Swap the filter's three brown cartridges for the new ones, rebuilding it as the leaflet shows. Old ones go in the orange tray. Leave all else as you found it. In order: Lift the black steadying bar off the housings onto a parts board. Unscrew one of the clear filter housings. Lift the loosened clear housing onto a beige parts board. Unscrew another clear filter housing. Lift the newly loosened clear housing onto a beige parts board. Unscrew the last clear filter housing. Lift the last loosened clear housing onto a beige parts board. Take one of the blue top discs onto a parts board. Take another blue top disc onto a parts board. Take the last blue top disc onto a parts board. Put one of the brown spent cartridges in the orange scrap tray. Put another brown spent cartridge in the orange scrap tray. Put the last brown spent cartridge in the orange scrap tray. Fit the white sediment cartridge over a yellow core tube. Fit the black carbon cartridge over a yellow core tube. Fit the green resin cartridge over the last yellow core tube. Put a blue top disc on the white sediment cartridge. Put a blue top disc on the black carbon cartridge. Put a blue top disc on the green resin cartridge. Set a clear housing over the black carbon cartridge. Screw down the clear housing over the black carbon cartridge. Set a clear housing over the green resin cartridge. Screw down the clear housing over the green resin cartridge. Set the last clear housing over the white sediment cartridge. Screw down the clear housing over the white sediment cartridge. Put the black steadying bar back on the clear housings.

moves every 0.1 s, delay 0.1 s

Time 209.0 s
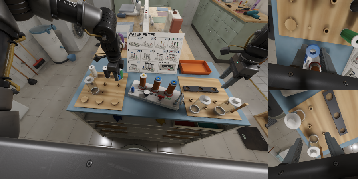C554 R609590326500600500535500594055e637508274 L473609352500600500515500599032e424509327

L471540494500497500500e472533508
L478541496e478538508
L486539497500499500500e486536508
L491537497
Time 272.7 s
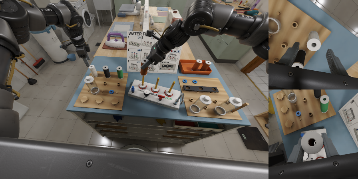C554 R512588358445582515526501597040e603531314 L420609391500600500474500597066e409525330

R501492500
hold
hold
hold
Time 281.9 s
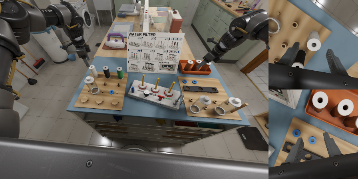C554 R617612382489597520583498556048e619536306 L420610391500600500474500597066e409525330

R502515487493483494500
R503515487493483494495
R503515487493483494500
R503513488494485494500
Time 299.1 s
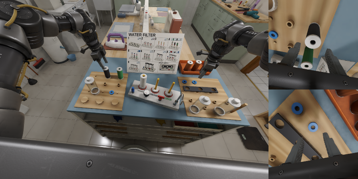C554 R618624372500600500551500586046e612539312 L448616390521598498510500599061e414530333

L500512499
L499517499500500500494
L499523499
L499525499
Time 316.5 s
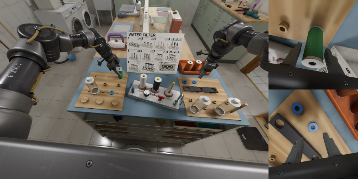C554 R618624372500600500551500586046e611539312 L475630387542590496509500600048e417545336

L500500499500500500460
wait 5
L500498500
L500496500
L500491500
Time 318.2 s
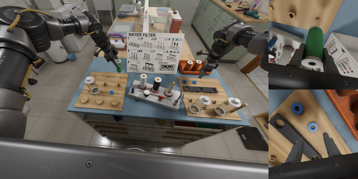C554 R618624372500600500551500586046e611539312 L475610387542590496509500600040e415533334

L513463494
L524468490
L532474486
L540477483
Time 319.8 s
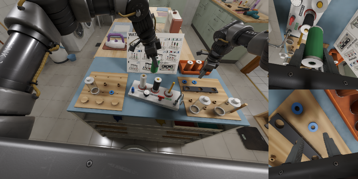C554 R618624372500600500551500586046e611539312 L534586356542591496509500600040e448519331

L543501475
L539502478
L535504482500500500500
L527506487
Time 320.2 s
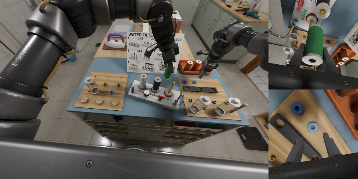C554 R618624372500600500551500586046e611539312 L551586346542591496509500600040e462519328

L520507491
L512505495
L506503497
L502501499
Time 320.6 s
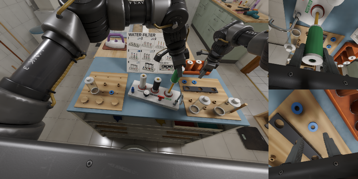C554 R618624372500600500551500586046e611539312 L560589342542591496509500600040e471521325

hold
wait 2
L499501500
L498503499
L498504499
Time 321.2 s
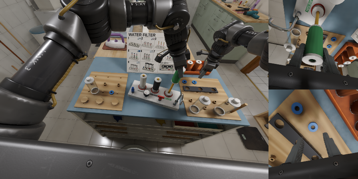C554 R618624372500600500551500586046e611539312 L561589342542591496509500600040e471522325

L499505499
L499505500
L500505500
L500504500
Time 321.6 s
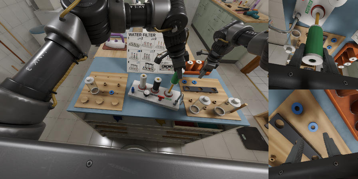C554 R618624372500600500551500586046e611539312 L560591341542591496509500600040e471523326

L500504499
L499504499
L499505500
L500505500
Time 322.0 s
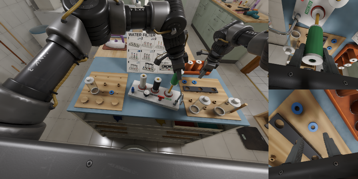C554 R618624372500600500551500586046e611539312 L560593341542591496509500600040e471524326

L500504500
hold
L499501499
hold
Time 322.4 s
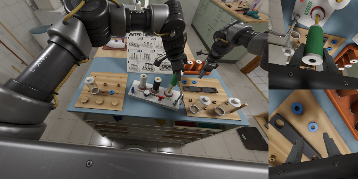C554 R618624372500600500551500586046e611539312 L560595341542591496509500600040e471525327

hold
hold
L500501500
L500504500
L500508500
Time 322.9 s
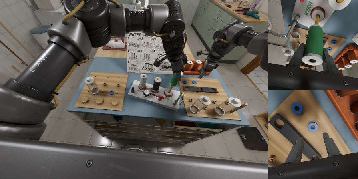C554 R618624372500600500551500586046e611539312 L560595341542591496509500600040e471525327

L499511500
L499513500
L500515500
L500516500
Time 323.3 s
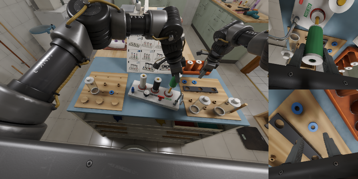C554 R618624372500600500551500586046e611539312 L560599341542591496509500600040e471528327

L500517500
L500516500
L500517499
L500516499
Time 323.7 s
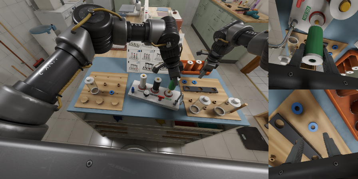C554 R618624372500600500551500586046e611539312 L560606341542591496509500600040e471532328

L499516499
L499514500
L500512501
L500509500
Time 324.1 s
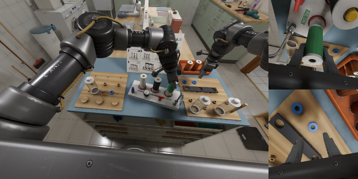C554 R618624372500600500551500586046e611539312 L560613341542591496509500600040e471537329

L500506499
L500503500
hold
hold
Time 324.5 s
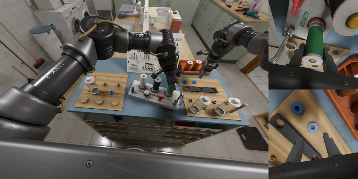C554 R618624372500600500551500586046e611539312 L560615341542591496509500600040e472538329

L499499499
hold
hold
L500499500
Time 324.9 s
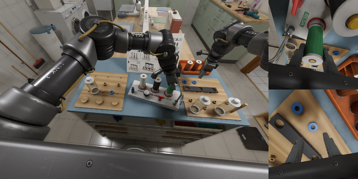C554 R618624372500600500551500586046e611539312 L560615341542591496509500600040e472538329

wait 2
L500500500
L500501500
L499502500
L499503500
L499503500
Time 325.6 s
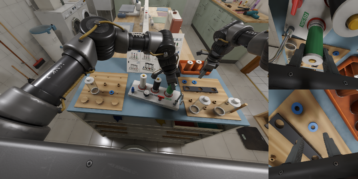C554 R618624372500600500551500586046e611539312 L560616341542591496509500600040e472539329

L500503500
L500503500
hold
L500502500
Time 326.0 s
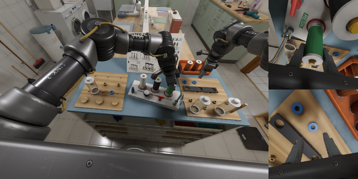C554 R618624372500600500551500586046e611539312 L560617342542591496509500600040e472540329

L499503500
L499504500
L499505500
L500500500500500500500
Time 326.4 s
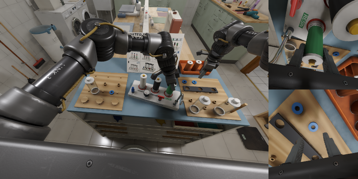C554 R618624372500600501551499586046e612539312 L560617342543590496509500600040e472540330

L500500500500500501500
hold
hold
hold
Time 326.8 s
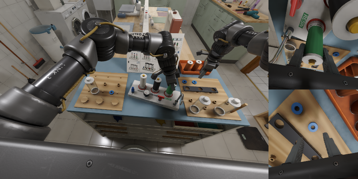C554 R618624372500600500551500586046e611539312 L560617341542591496509500600040e472540329

hold
L500500500500500500515
hold
hold
hold
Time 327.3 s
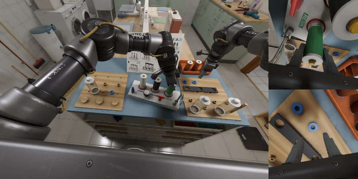C554 R618624372500600500551500586046e611539312 L560617342542591496509500600046e472540329

L499500499
hold
hold
L500500500
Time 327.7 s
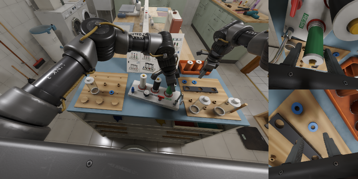C554 R618624372500600500551500586046e611539312 L560617341542591496509500600055e472540329

hold
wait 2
L500496500
L500491500
L500483500
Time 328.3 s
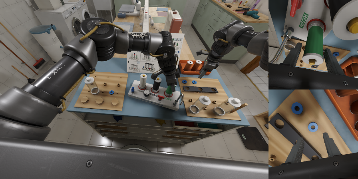C554 R618624372500600500551500586046e611539312 L560617341542591496509500600055e472539329

L499477500
L499472499
L497470499500500501500
L490472500
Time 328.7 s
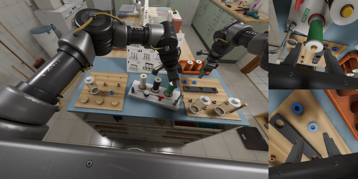C554 R618624372500600500551500586046e611539312 L560607341542591496509500600055e471534329

L480476501500500502503
L467485503500500504500
L458491504500500505500
L451497505500500506495
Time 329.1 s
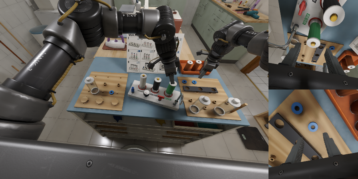C554 R618624372500600500551500586046e611539312 L551599342539592497509500600058e465527329

L447499504500501507494
L446500504500501507500
L445499503500500507500
L446499503500500507500
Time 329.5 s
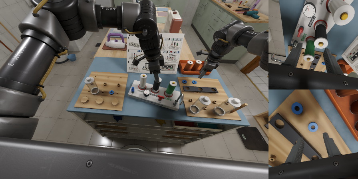C554 R618624372500600500551500586046e611539312 L530599344531595497510500600052e451523332

L445500503500500507500
L446500504501500507500
L446500505501500507497
L447501505500500507507
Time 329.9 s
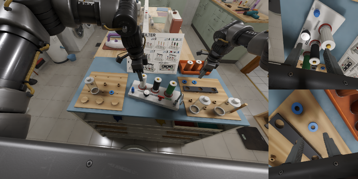C554 R618624372500600500551500586046e611539312 L509598346522598498509499600049e436519332

L447504504500500507500
L448509503500500506500
L451514503500501506500e472500496
L453521503500501507500
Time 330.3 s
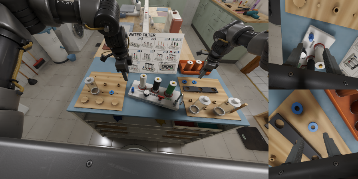C554 R618624372500600500551500586046e611539312 L488601348514599499509500600049e422518331

L454526503501500507503
L456529502501500506500
L457530503501500506495
L462531502500501505500
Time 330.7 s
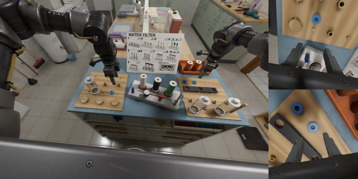C554 R618624372500600500551500586046e611539312 L470611349505600500510500599052e412521330

L470532501500500504500
L481533501500500503500
L490533501
L496530501
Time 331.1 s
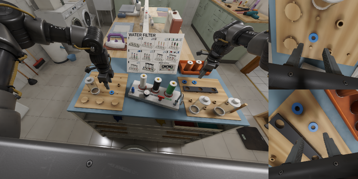C554 R618624372500600500551500586046e612539312 L459624350500600499510500599047e407529331

L499527500
L500520500
L500513500
hold
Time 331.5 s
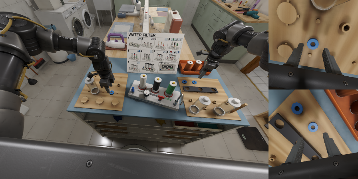C554 R618624372500600500551500586046e612539312 L459634350500600499511501599047e407537332

hold
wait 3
L500502499
L500503499500500500503
L500507499
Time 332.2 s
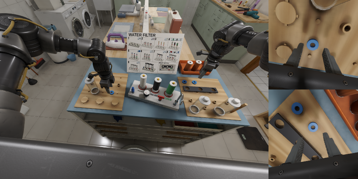C554 R618624372500600500551500586046e611539312 L459635350500600500511500599047e407538333

L501509500
L501513500e504505502
L500514500501500500503
L500513500501500500496
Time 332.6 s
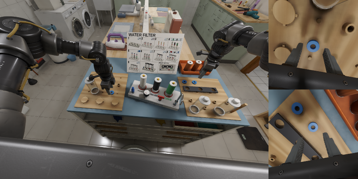C554 R618624372500600500551500586046e611539312 L459639350500600500511500599050e408540333

L500511499
L500508499
L500506499
L501503500
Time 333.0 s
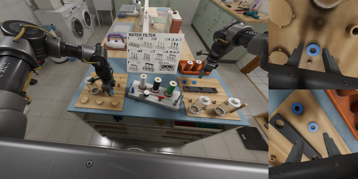C554 R618624372500600500551500586046e611539312 L459643350500600500511500599046e409543333

hold
hold
hold
L500499500500500500460
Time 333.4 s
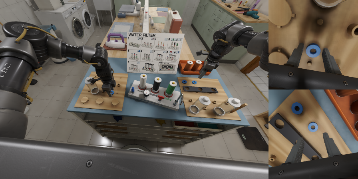C554 R618624372500600500551500586046e611539312 L459644350500600500511500599046e409543334

L500500500500500500460
L500500500500500500460
hold
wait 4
L500496500
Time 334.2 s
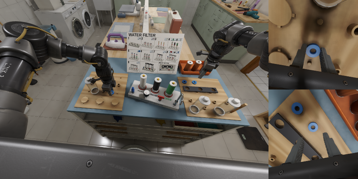C554 R618624372500600500551500586046e611539312 L459644350500600500511500599032e409543334

L500491500
L500482500
L500475499
L500468499
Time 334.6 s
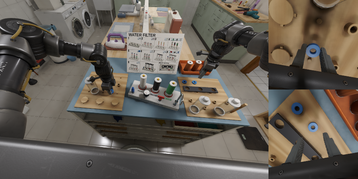C554 R618624372500600500551500586046e611539312 L459639350500600500511500599032e409541333

L502463500
L506461501499501500500
L512461502499502500500
L520460502500503500500
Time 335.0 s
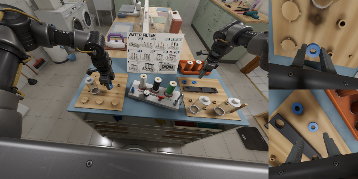C554 R618624372500600500551500586046e612539312 L461625350500600500511500599032e408532332

L527460503500504501500
L532460504500504501500e530469497
L534461504500505500500e535463494
L538467505500505500500e538468494
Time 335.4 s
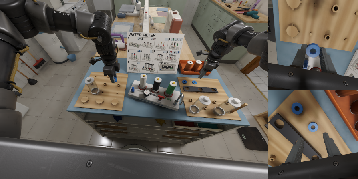C554 R618623372500600500551500586046e611538312 L471609351500600500516500599032e416520331

L541475506500506500500e540480497
L545486508500506500500e545492500
L548492509500507500500
L550497509500507500500
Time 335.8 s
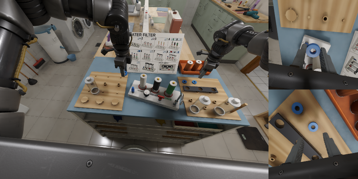C554 R618623372500600501551500586046e612539312 L488600354500600500524500597032e432511329

L550500509500507499500
L545503507500506499500
L538506506
L528508504501502500500
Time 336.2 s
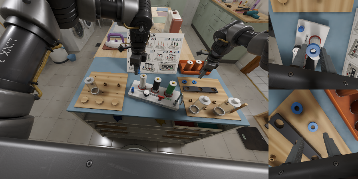C554 R618624372500600500551500586046e611539312 L507600357500600499533501594032e452513328

L519509503501501500500
L512507501
L507505500
hold
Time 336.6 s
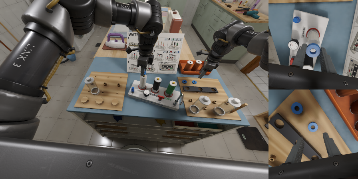C554 R618624372500600500551500586046e611539312 L514603358500600500534500594032e462516327

hold
hold
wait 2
L500501500
L499502499
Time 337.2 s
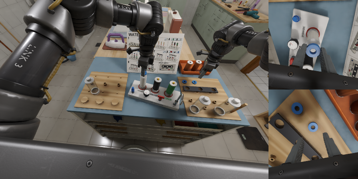C554 R618624372500600500551500586046e611539312 L515604358500600500534500594032e463517327

L499504499
L499504499
L499504500
L500504500
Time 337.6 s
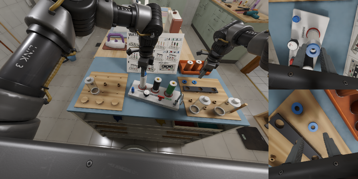C554 R618624372500600500551500586046e611539312 L515605357500600500534500594032e463518327

L500504500
L500504500
L500504500
L500505500
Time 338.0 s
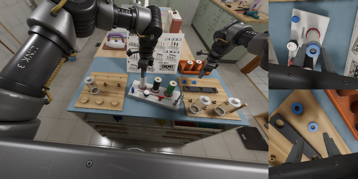C554 R618624372500600500551500586046e611539312 L515607357500600500534500594032e463519328

hold
hold
L499500499
hold
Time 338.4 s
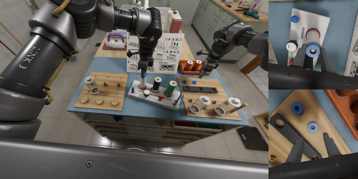C554 R618624372500600500551500586046e611539312 L515608357500600500534500594032e463520328

hold
L500500500
L500501500
L500502500
L500502500
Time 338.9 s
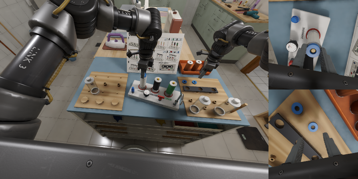C554 R618624372500600500551500586046e611539312 L515608357500600500534500594032e462520328

L500502500
hold
L500503500
L500504500
L500505500
L500506500
L500500501
L500500500
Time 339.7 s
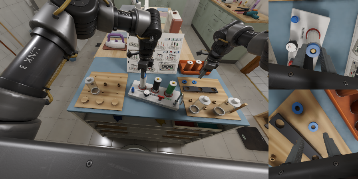C554 R618624372500600501551499586046e612539312 L515609358500600500534500594032e463520329

hold
hold
hold
hold
